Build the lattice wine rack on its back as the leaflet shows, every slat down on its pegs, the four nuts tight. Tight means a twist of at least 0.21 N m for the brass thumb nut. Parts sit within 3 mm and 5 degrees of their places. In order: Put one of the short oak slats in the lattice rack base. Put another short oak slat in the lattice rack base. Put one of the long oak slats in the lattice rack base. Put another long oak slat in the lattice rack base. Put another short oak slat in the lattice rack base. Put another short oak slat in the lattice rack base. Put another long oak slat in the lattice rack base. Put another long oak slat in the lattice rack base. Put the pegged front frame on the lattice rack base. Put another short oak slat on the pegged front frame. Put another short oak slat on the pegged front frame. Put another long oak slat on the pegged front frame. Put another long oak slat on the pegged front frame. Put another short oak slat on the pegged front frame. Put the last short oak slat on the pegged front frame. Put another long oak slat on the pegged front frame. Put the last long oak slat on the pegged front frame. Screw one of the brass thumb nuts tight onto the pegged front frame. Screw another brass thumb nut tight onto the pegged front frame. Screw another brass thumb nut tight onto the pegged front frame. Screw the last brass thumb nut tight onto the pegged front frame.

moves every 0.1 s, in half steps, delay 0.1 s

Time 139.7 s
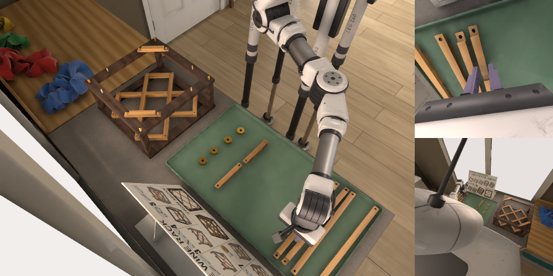C557 R560729311500600500429500570020e585666398

R500520500
hold
R500504500
R500500500500500500480
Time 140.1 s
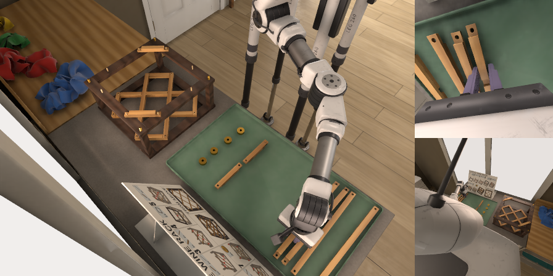C557 R560733312500600500429500570020e585668398

hold
hold
hold
hold
hold
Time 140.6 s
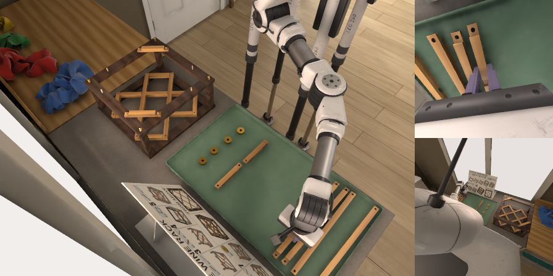C557 R560733312500600500429500570015e585668398

R499498499
R499490499
R500478500
R501458501
R501442501
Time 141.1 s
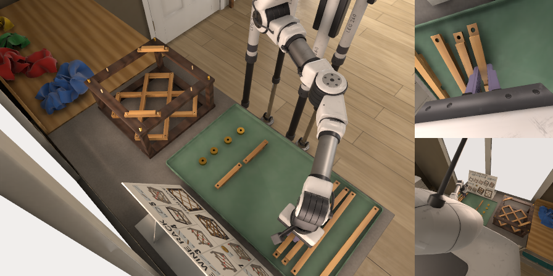C557 R560730311500600500429500570015e585667398

R501440501
R500446500
R500460500
R500474500
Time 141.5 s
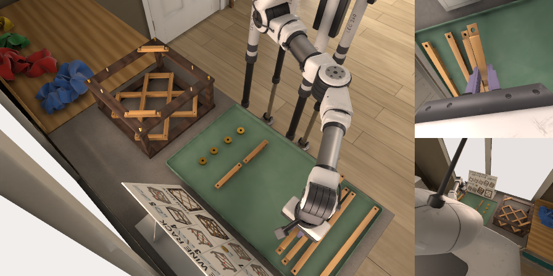C557 R560717311500600500429500570015e586661398

hold
R500498500
hold
hold
R480474517500502500500
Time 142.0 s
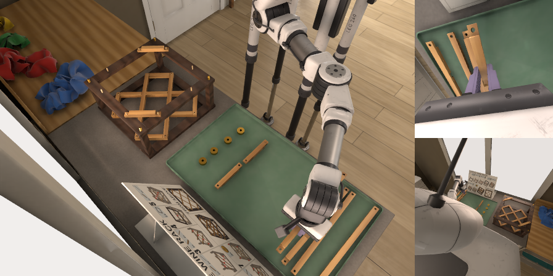C557 R560715312500600500429499570015e585660398

R459450535500504500500e527482516
R439442552500510500500e528480514
R426450562500514500500
R417460567501514499500
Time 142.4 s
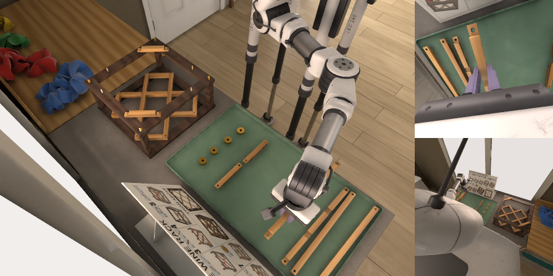C557 R550705320500600500433500574015e590657400

R415470570503514500500
R413472569501516501500
R415474567501516501500
R415474570503516500500
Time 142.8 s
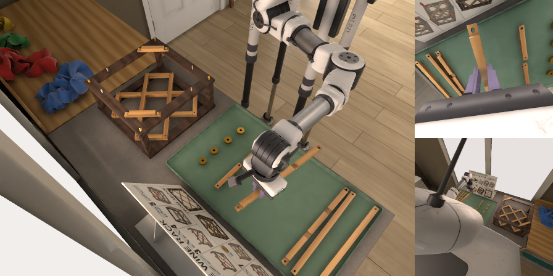C557 R532699335500600499441500581015e592653402

R413476571501516499500
R413476571500514500500
R415474570501514501500
R415476567501516501500
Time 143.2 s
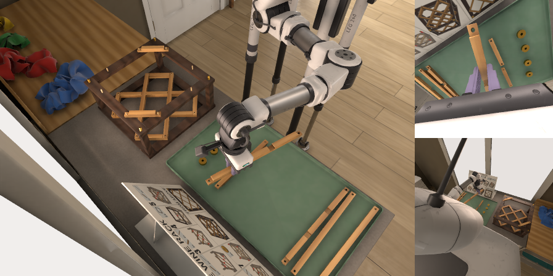C557 R514693350500600500451500587015e589649401

R416480566501516499500
R415482564501514499500
R412482567500514500500
R413482569500516500500e445492487
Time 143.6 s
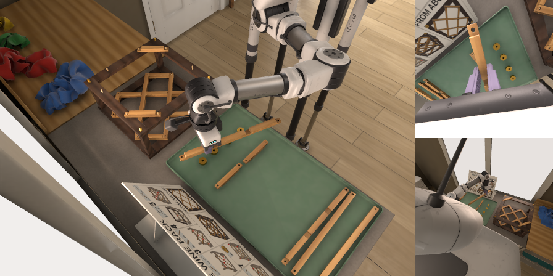C557 R495689365501600500461500592015e579646398

R415484567501516501500e439496487
R413484569501514501500e434490490
R413484569500514500500e428488492
R413484569500516500500
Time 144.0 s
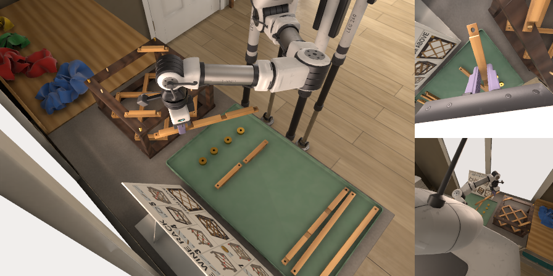C557 R476685380500600500472500596015e566644395

R413486569500516500500
R415486570500514500500
R416488571500514500500
R415490570500516500500
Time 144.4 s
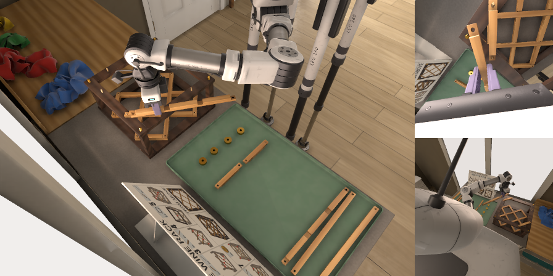C557 R457682396501600500483500599015e548641395

R415496570500516500500
R415502570501514501500
R416506571501514501500
R419512569499512501500
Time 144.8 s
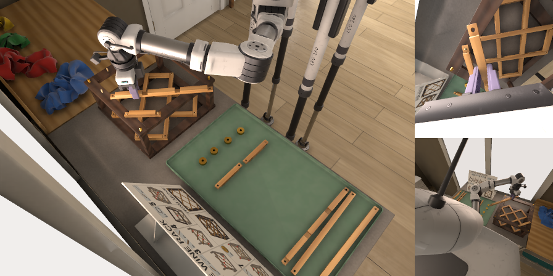C557 R439682411501600501494500600015e529639399

R426520562499508501500
R449530542
R472534522500502500500
R489524508
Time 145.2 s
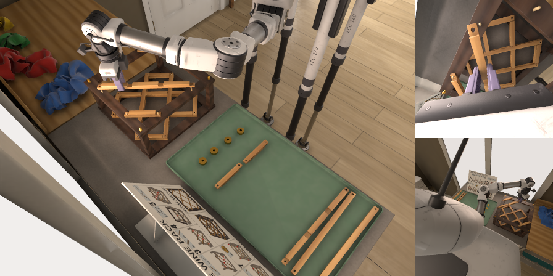C557 R425687423501600500499500600015e513641404

hold
hold
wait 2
R499502507
R498504513
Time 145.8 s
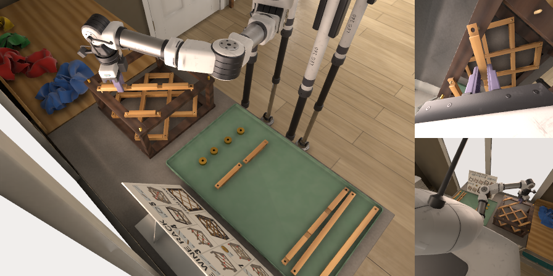C557 R424689423500600500500500600015e512642405

R499504510
hold
hold
hold
hold
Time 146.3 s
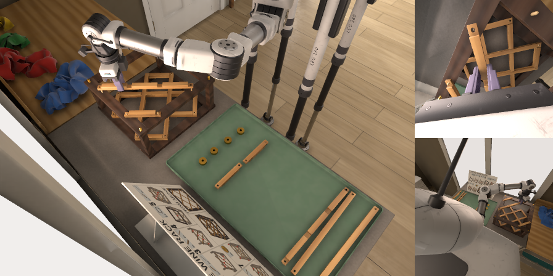C557 R424690425500600500500500600015e511642405

R501502501
R501510501
R501518499
R499522499
R500522500
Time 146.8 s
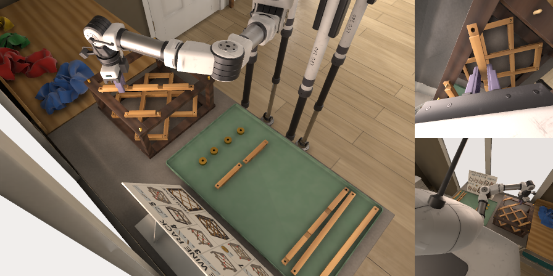C557 R424692425501600500500500600015e512643405

R500514500
R500504500
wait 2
R500502500500500500515
R500502500500500500512
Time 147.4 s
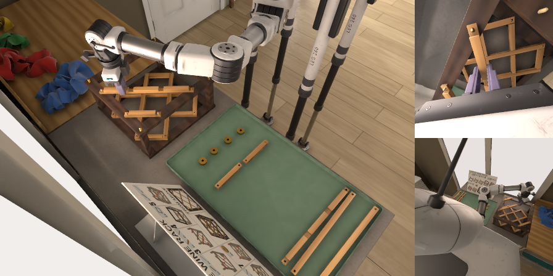C557 R424695425500600500500500600015e511645404

hold
hold
hold
hold
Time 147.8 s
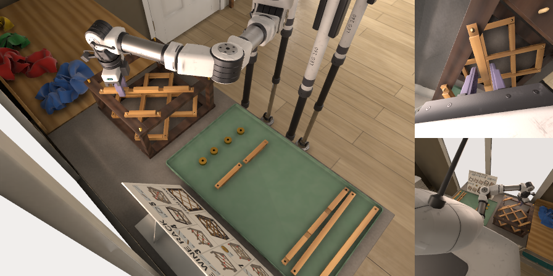C557 R424695425500600500500500600027e512645404

R506484494
R519458485
R540448466500496500500
R563462447500490500500e565488475
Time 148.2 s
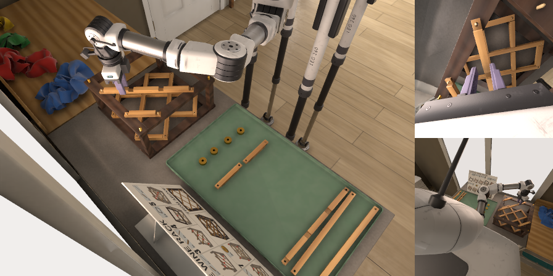C557 R427689423500600500499500600027e513643404

R578480431500488500500e582498470
R584494429500488500500
R585498430500486500495
R584500431501486499500
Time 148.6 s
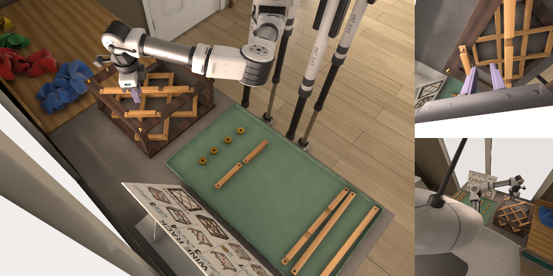C557 R444685408500600500490500600027e530641398

R584500431501486499500
R583502433500486500505
R583502433500486500500
R581504431499486499500
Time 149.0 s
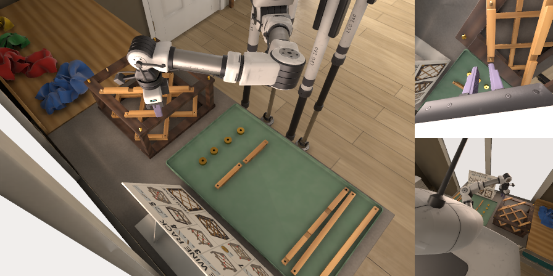C557 R462685393499600500480500598022e549642395

R581508431499486499500
R583510430501488499500
R584510429501486499500
R583512430500486500500e562516509
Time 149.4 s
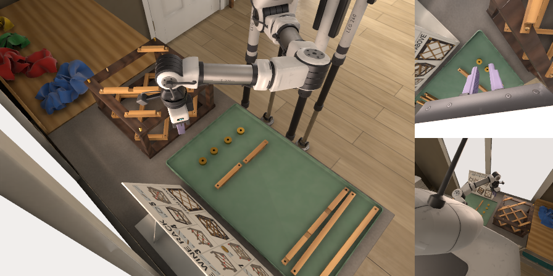C557 R480687378500600500470500595022e566643395

R585514433500486500500e561520510
R588512433500486500500
R590512434499486499500
R590514434499486499500
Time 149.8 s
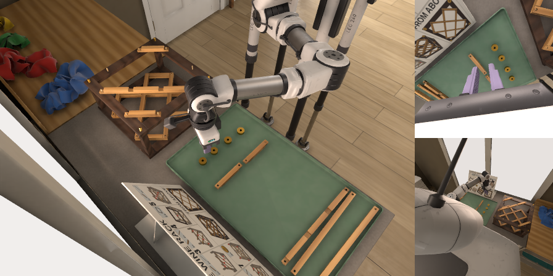C557 R499690363500600500460499592022e579647398

R587518434500488500500
R583518433500488500500
R580518430499486499500
R580518430499486499500
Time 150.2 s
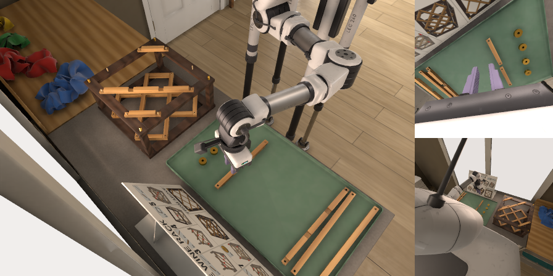C557 R518693348500600500451499587022e589649401

R580518430500486500500
R581520429500486500500
R581522429499486499500
R581524429499486499500
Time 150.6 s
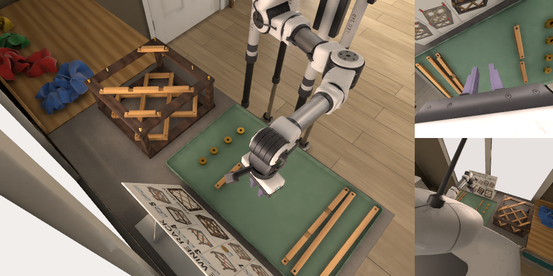C557 R535698332500600501442499581022e591651402

R578524431499486501500
R577528436499486501500
R578532437499488499500
R574538436499490499500
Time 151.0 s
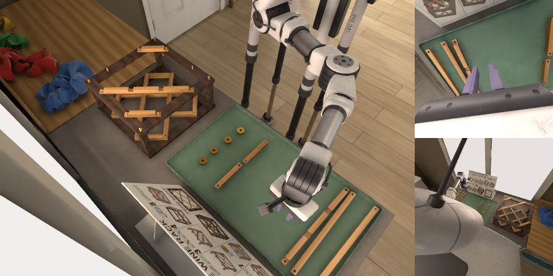C557 R553703317499600501434499575022e589654400

R563552444499492499500
R544570462
R524574479
R509566492
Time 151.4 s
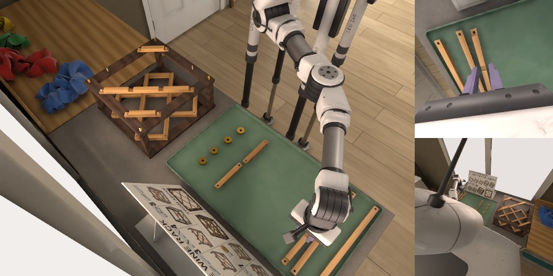C557 R565716307500600501430499572022e580659396

R500544497
R499518499
hold
hold
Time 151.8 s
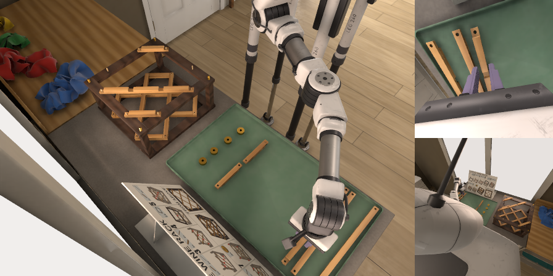C557 R566724307500600500430500572022e579664396

R503512503
R506522503
R506524503
R501518501
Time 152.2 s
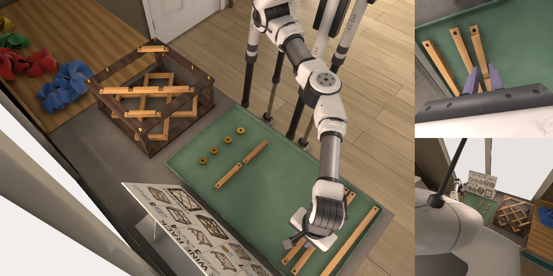C557 R566727307500600500430500572022e580665396

R500520500
R500522500
R501522501
R503520500
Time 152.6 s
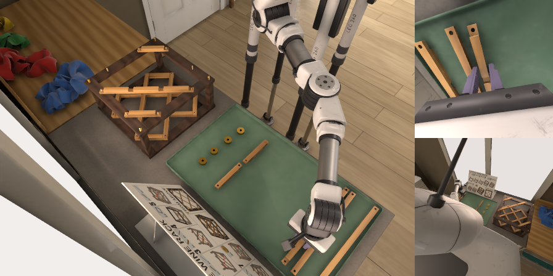C557 R566731307500600500430500572022e580667396

hold
R500504500
hold
R500500500500500500478
hold
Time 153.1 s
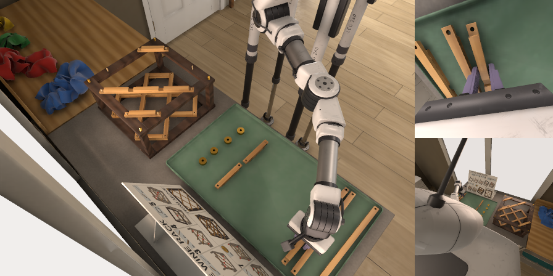C557 R567733307500600500430500572022e580669397

hold
hold
hold
hold
R500494500
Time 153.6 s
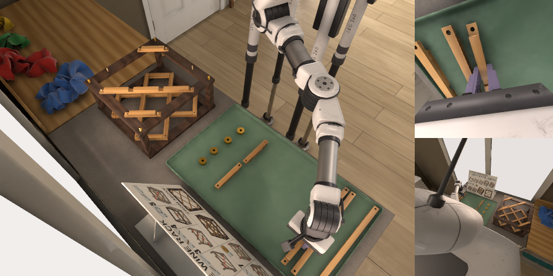C557 R567733307500600500430500572015e580669396

R500486500
R499468501
R499450501
R500440500
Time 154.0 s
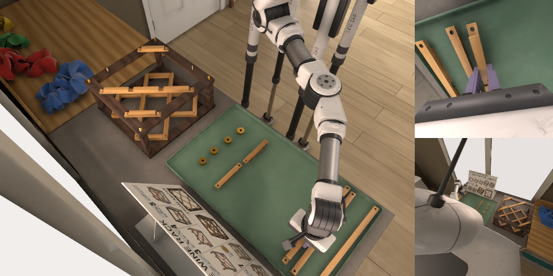C557 R566728307500600500430500572015e581667397

R500442500
R499454499
R499470499
R500482500
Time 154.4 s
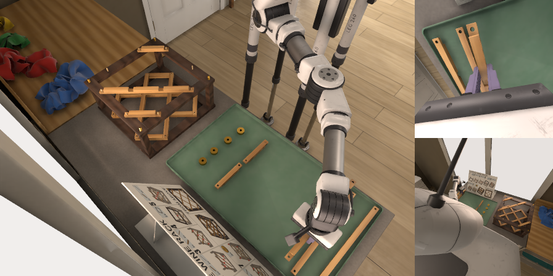C557 R566717307500600500430500572015e581661397

hold
hold
hold
R481476518
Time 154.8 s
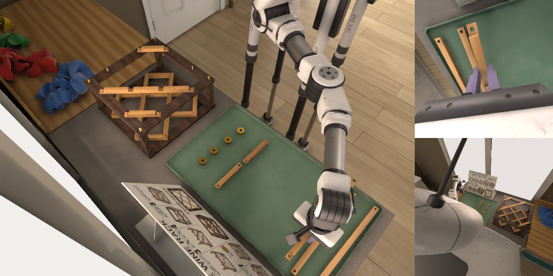C557 R566716307500600500430500572015e580660397

R460454539500504500500
R442448557500508500500
R430456569501512501500e546486522
R426462576503512500500
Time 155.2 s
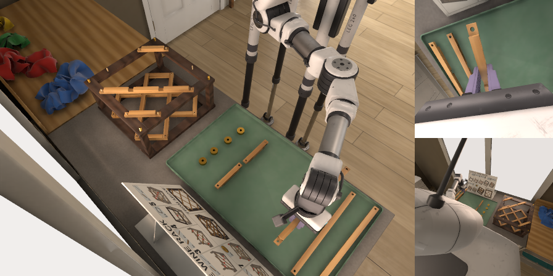C557 R557707317500600499433500574015e589656400

R426466579503512500500
R424468577500514500500
R420472576500514500500
R420472576503512500500
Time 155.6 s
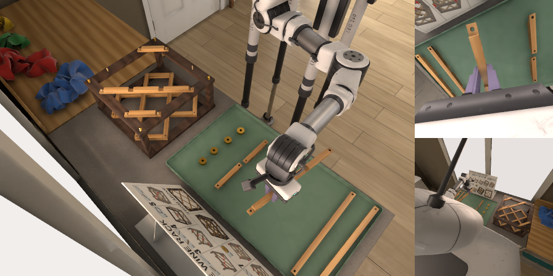C557 R541700333500600499441501581015e596653404

R420472579503512500500
R422476580501514501500
R419478580501514501500
R419480577501514499500
